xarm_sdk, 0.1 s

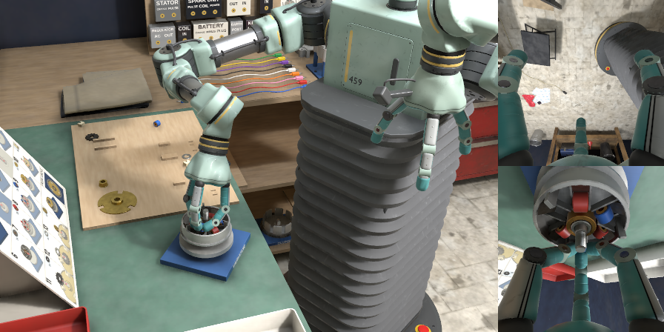R 565 -86 880, 41 15 -90, 8 98 20, 5, tips 0 -14 145, 12 8 145, -3 2 145. L 401 273 1133, 0 0 -100, 0 -100 0, 142, tips 0 82 147, 71 -41 147, -71 -41 147. Base. Camera 1159 589 1601, -62 -57 -54, -68 73 2
right.set_servo_cartesian([564.9, -86.1, 880.5, 167.2, 23.1, 170.1])
right.set_gripper_position(32)
right.move_thumb(0.0, -13.5, 145.3)
right.move_index(12.2, 7.7, 145.4)
right.move_middle(-3.4, 2.2, 144.8)
left.set_servo_cartesian([401.0, 272.9, 1132.9, 180.0, 0.1, 0.0])
left.set_gripper_position(850)
left.move_thumb(0.0, 82.0, 146.6)
left.move_index(71.1, -41.1, 146.5)
left.move_middle(-71.1, -41.1, 146.5)
base.move(0.0, 0.0, 0.0)

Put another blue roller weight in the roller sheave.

right.set_servo_cartesian([565.1, -86.0, 875.2, 167.2, 23.1, 170.1])
right.set_gripper_position(0)
right.move_thumb(0.0, -0.5, 138.3)
right.move_index(-1.8, -4.4, 135.4)
right.move_middle(3.6, -2.7, 140.8)
